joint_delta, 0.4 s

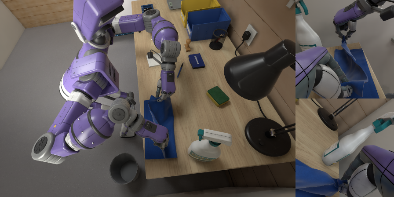R joints -47 59 100 140 -121 76 -148, 339 -494 98, 10 -36 -93, 93 -29 21, 0, tips 14 41 123, 17 55 125, 7 45 63, -10 43 56. L joints 128 -6 -84 81 112 -54 10, 359 -280 96, -41 -12 -91, -18 98 -5, 0, tips 17 -38 123, 17 -56 124, 7 -45 62, -10 -43 56. Torso joints 330. Camera 329 -630 672, -3 53 -85, 99 -10 -10

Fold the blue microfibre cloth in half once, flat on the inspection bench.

R495544499483486515523500t504528486i506471484m500500501r500500500 L507477493399594445358501t500488496i502512496m500500500r500501501 T501
